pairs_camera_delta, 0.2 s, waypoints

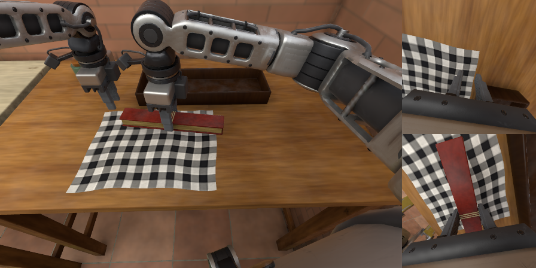R -73 -37 459, 0 64 77, 12 -77 63, 42. L -250 -94 536, 0 63 77, 0 -77 63, 28. Base. Head -19 50. Camera 414, 0 -64 -77

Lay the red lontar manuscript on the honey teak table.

R: position x=-38 y=+22 z=-1 rotation rx=+0.0 ry=-3.6 rz=-4.1 grip=-10 | L: position x=+0 y=+0 z=+0 | base forward=+0 left=+0 turn_left=+0.0
